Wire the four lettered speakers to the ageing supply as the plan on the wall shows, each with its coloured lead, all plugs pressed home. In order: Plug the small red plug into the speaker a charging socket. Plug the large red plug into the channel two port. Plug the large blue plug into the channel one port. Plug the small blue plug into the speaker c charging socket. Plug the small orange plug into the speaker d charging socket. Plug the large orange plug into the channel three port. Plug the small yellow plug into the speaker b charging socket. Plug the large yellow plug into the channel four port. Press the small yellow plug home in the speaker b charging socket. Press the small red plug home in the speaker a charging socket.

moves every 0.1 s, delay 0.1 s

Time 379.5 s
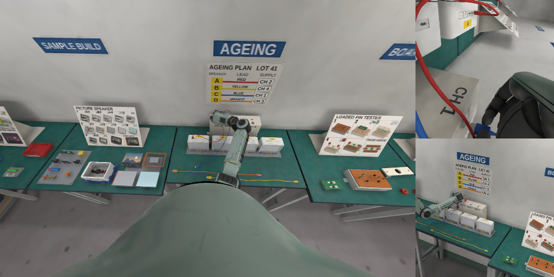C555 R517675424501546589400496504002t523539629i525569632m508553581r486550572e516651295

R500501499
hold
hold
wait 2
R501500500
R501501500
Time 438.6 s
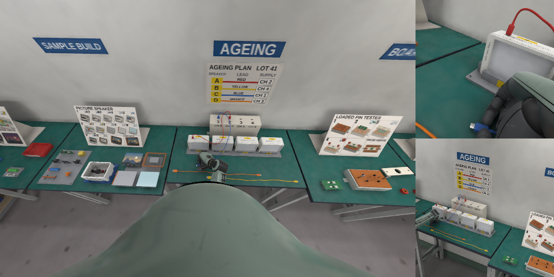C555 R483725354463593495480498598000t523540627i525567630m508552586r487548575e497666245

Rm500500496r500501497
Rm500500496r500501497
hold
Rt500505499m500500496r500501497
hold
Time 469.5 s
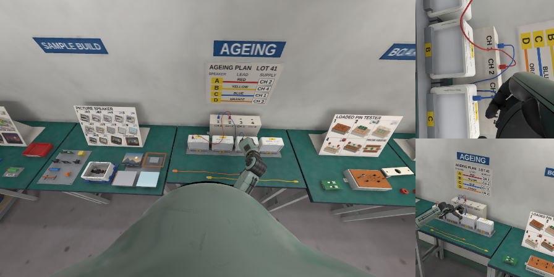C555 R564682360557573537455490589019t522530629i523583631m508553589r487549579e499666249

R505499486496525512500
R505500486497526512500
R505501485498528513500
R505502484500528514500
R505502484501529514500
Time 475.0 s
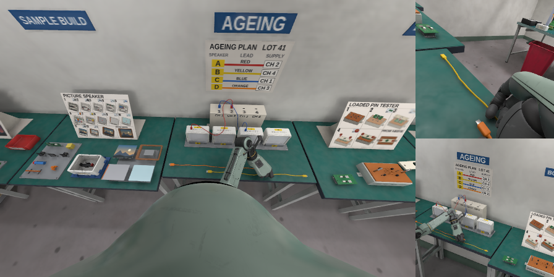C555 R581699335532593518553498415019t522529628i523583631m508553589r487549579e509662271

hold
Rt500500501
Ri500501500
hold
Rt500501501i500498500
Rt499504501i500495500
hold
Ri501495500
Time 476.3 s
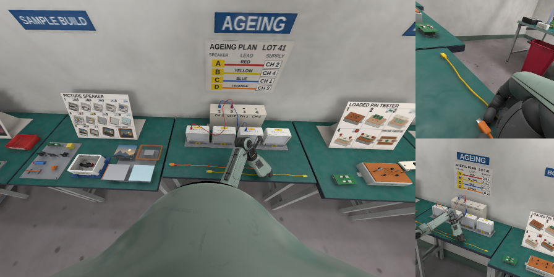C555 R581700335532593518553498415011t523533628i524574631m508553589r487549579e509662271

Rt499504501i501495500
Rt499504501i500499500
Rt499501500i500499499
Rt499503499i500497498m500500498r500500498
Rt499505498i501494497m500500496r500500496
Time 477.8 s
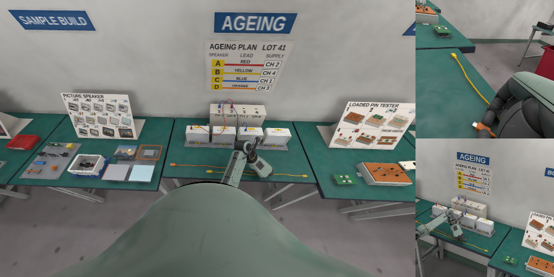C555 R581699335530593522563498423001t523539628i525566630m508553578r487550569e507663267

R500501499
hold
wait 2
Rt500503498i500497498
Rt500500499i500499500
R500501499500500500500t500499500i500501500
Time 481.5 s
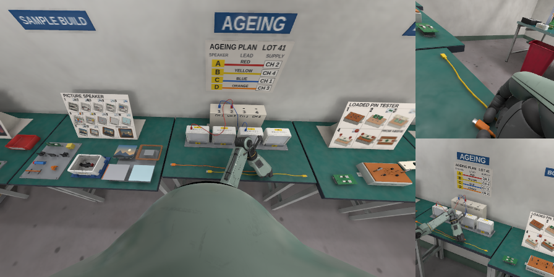C555 R581699335532593518553498415005t523539629i524574631m508552590r487548579e509662271

Rt499502500i500495500
Rt499498499i500499499
Rt500502498i501497498m500500498r500500499
Rt500506497i501494496m500499496r500500496
Rt500509497i501491496
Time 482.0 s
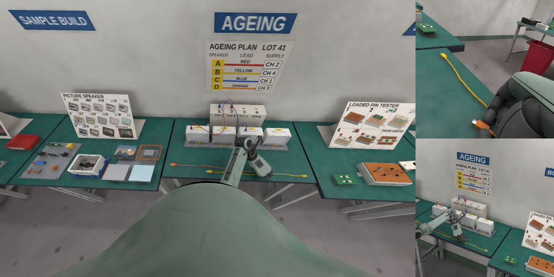C555 R581700335532593517553498415001t523541628i525569630m508552589r487548579e509662271

Rm500500496r500500496
Ri502492496m500500496r500500497
Rt501509496i502491496m500500496r500500497
Rm500500496r500501497
Rm500500496r500501497
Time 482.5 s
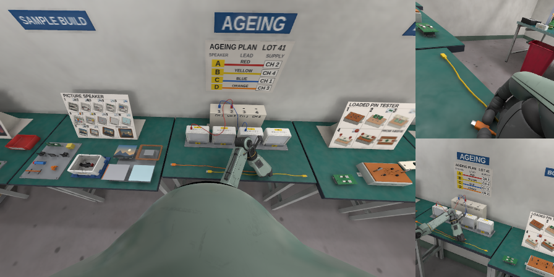C555 R581700335532593517553498415000t523542628i525568630m508551582r487548573e509662271

hold
Rm500501497r500501497
hold
R500500500
Rm500501498r500502499
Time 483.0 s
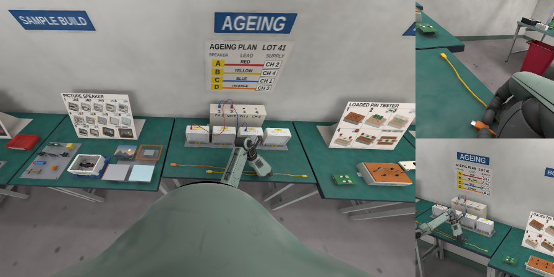C555 R581699335532593517553498415000t523542628i525568630m508552577r487550569e509662271

Rm500502498r500502499
Rt500506498i500495497
Rt500504499i500496498
hold
Rt500503499i500497499m500500501
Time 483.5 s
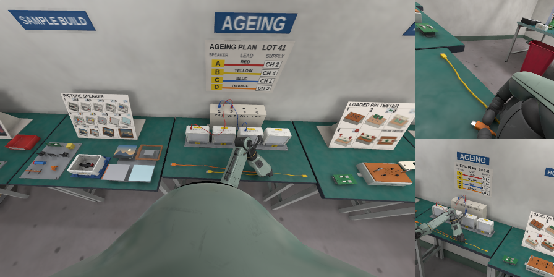C555 R581699335532593517553498415001t522542628i524568630m508554575r487552568e509662272

Rr500499501
R500500500m500499502
R500498500t500502499m500499502r500499502
R500496500m500499502
R500493500m500500502r500499502
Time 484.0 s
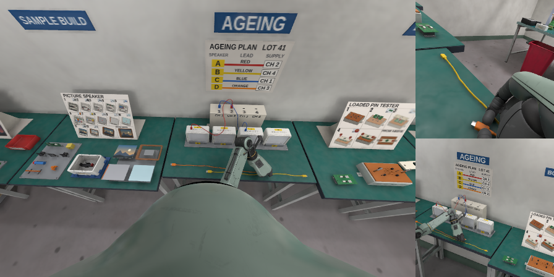C555 R581699335532593517553498415000t522542628i524568631m508554577r487551569e509662271

R500491500m500500502
R500489500i501498499m500500502
R500490500r500500501
R500495500
Rt501503499m500500501r500500501
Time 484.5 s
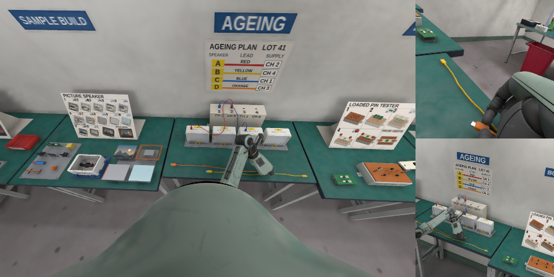C555 R581694335532593517553498415000t522541628i525568631m508553580r487550571e509662272

hold
hold
R501494502500496500500
R503488503500490500500
R504485505500484500500
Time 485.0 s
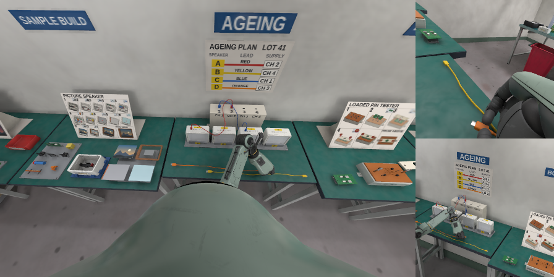C555 R582692335531593519557498418000t522542628i525568631m508553581r487550572e509662272

R504484507501479500500
R504483509501474500500
R505483510501470499500i500497498
R506483511500469499500t500504499i500496498m500500499r500500499
R506483511500468500500m500500498r500501498
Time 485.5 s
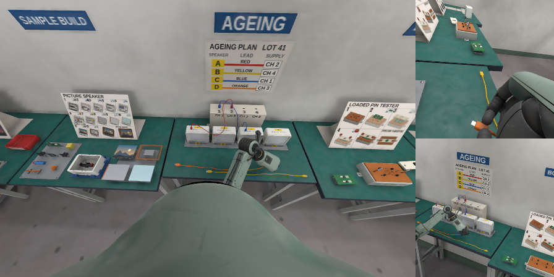C555 R583683340519593531588498453000t522542628i525568631m508553581r487550572e507664264

R506483511499468500500t501505498i501495498m500500497r500501497
R506484510497468499500t501506498m500500497
R507485509496469499500i501494497m500501497r500501498
R507485508495469499500
R507485507494469498500t501506497
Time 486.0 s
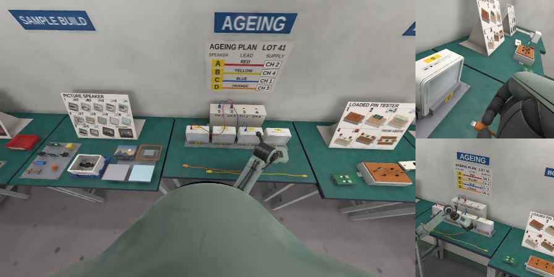C555 R586675345501595531600497506000t522542629i525568631m508554577r487551569e509664261

R507485507493469497500
R506485507493469496500
R506486507494469495500
R506486507494469495500
R505486507495469494500
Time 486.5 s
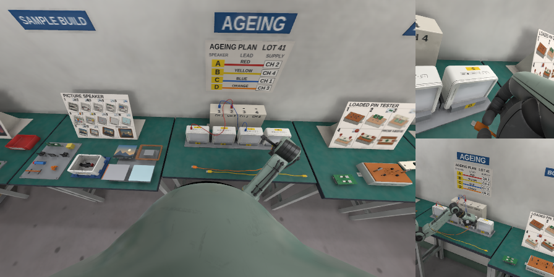C555 R589667348493598516578495562000t522542629i524568631m508554576r487552568e520661268

R506486508496470492500
R506487509496470490500
R504489509496471488500
R503491510497472486500
R503492510499473485500
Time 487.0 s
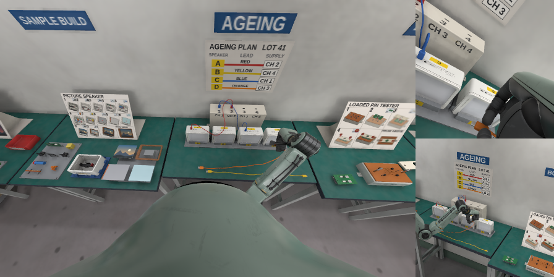C555 R593660353508600505525493597000t522542629i524568631m508554576r487552568e532655275

R503494510500474483500
R503494510502475482500
R502495511504474482500
R503495510506474483500
R503496508507474484500
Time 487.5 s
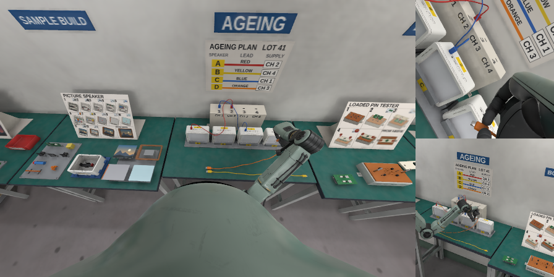C555 R596656359535592519471491595000t522542629i524568631m508554576r487552568e535653276

R503496508509474484500
R503496509511474485500
R503498511512474486500
R503500513512474487500
R503502515513474489500
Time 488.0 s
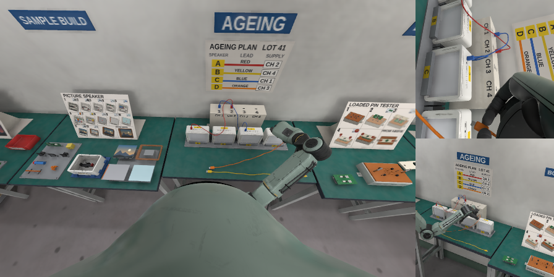C555 R598653366542575551430491571000t522542629i524568631m508554576r487552568e538653274

R503504517514473490500
R503506517514475491500
R504506517513478493500
R503508516511480494500
R502510515510483495500t501505498
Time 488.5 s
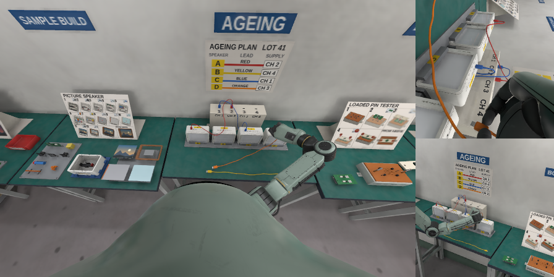C555 R600655377518549585403494524000t522542629i524568631m508554576r487552568e548646278

R502511513508486497500t501504498i501496498m500500501
R502511511506489498500t500503499m500499502r500499502
R501511509504493498500m500499503
R500511505i500497499m500499503r500499503
R500508502i500496498r500499502
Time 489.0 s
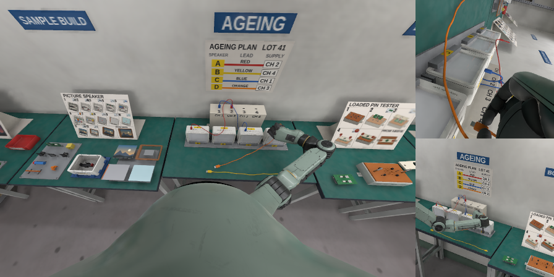C555 R600661384501537593400497502000t522542629i525568631m508553579r487551570e558636285

R500503501i500497499
Rm500500501
Rr500500501
Rm500500501
R500501500500500499500
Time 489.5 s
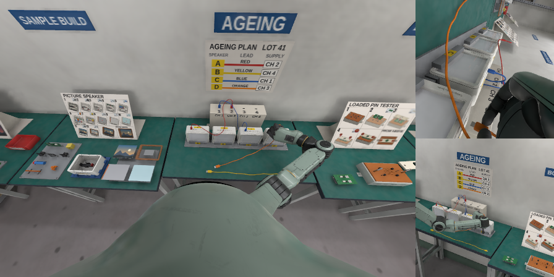C555 R600662385502537593400497503000t522542629i524568631m508553580r487550572e558635286

R499503500501500496500
R498504500501499493500
R498504500501499493500
R499504500501500495500
hold
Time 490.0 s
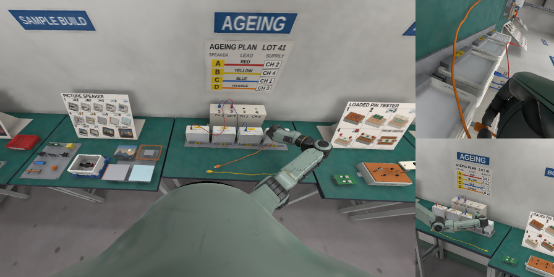C555 R599664385504536593400505502000t522542629i524568631m508553581r487550572e556637285

hold
hold
R500499499
R500499499499500500500t501505498i501495497r500500499
R500499499m500501498r500501498
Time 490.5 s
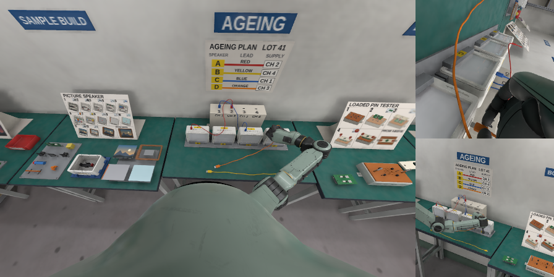C555 R599664384505535593400507502000t522542629i524568631m508553581r487550572e556638285

Rt501506498m500500497r500501497
Rm500500497r500501497
Rm500500497
Ri501494497m500501498
R500501500
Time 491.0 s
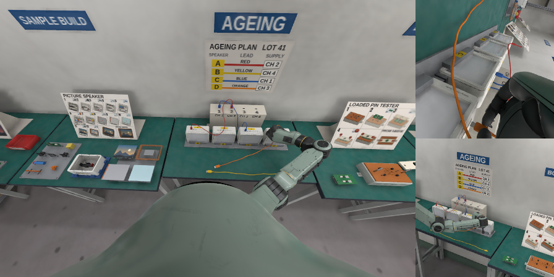C555 R599664384505536593400507502000t522542629i524568631m508553577r487551568e556638285

hold
R499501500
hold
hold
R500501500
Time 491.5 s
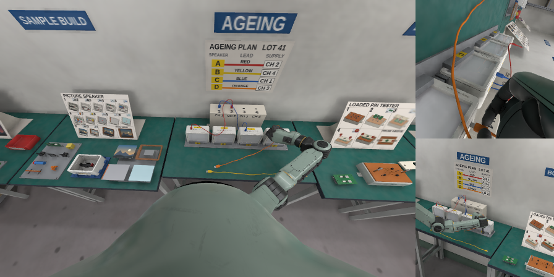C555 R599664384505536593400507502000t522542629i524567631m508554576r487551568e555638285

R500502500
R500502500
R500500500t501506497i501494497r500500499
Rt501507497
hold
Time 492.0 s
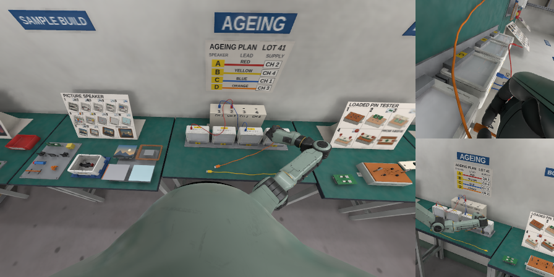C555 R599665384505536593400507502000t522542629i524567631m508554576r487551568e556638285

hold
hold
hold
R500498500i501493497
R500497500500500501500t501508496i501493496
R500498501500500502500
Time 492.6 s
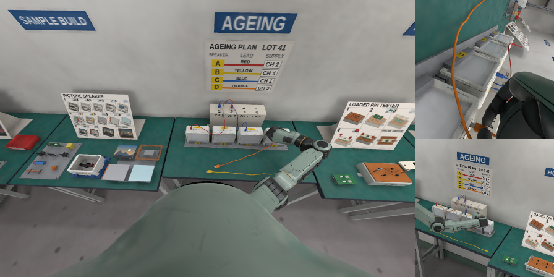C555 R599664384505536593400507502000t522542629i524567631m508554576r487551567e556638285

R500499501500500502500i502492496
R499499502500500502500
hold
R499500501500500501500
R500500500
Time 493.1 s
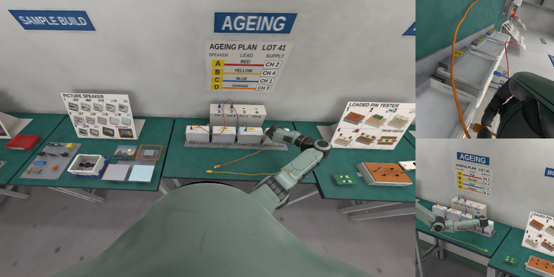C555 R599664385503536593400504502000t522542629i525567631m508554576r487551567e556637285

hold
hold
R500500500499500503500
R500500500498500506500
R501499499498501506500
R501499499498501506500
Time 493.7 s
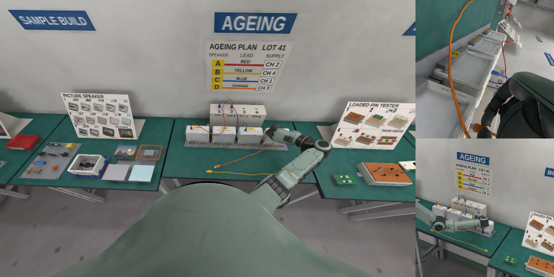C555 R599664385502538593400499502000t522542629i525567631m508554576r487551567e558635286

R500499500499500504500
hold
hold
hold
R500501500
hold
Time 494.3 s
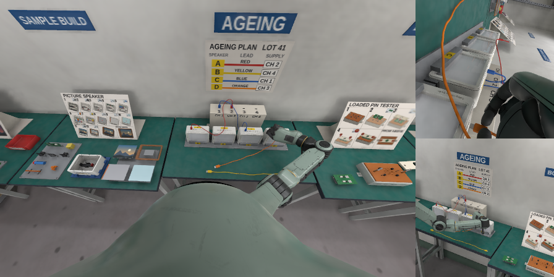C555 R599664385500539592400493503000t522542629i525567631m508554576r487551567e559634286

R500501500
hold
R500501500
R500501500
R500501500
R499502500
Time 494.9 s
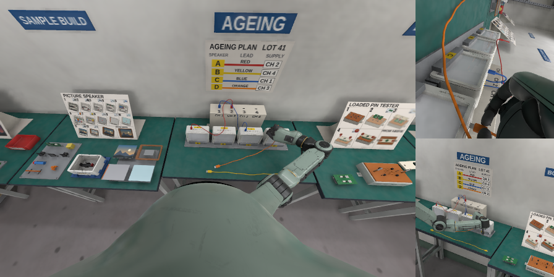C555 R599664385500539592400493503000t522542629i525567631m508554576r487551567e559634286

hold
R500499500
Rt502509496i501492495
hold
Rt501509496
